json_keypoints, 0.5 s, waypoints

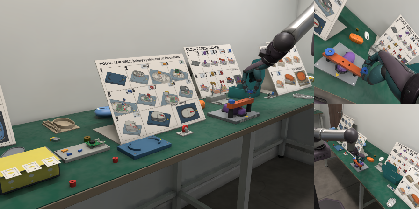R 455 -61 915, 1 0 -100, 100 1 1, 18, tips 15 28 124, 24 61 126, 6 61 125, -10 42 56, -22 41 51. Base. Camera -227 1056 1187, 73 -63 -27, -65 -76 1
{"arm": {"points": [454.7, -60.4, 1035.1, 436.3, -60.8, 915.0, 474.3, -60.4, 915.2], "thumb": [14.8, 28.4, 124.5], "index": [24.0, 61.4, 126.0], "middle": [6.3, 61.4, 124.7], "ring": [-10.3, 41.9, 56.2], "little": [-21.7, 41.3, 50.9]}, "base": [0.0, 0.0, 0.000]}

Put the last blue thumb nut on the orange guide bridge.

{"arm": {"points": [457.8, -63.0, 1028.8, 445.9, -61.3, 908.8, 469.1, -61.0, 908.7], "thumb": [17.7, 49.1, 118.4], "index": [22.4, 49.7, 122.2], "middle": [6.0, 53.5, 121.5], "ring": [-10.1, 41.8, 56.3], "little": [-21.2, 41.1, 51.2]}}
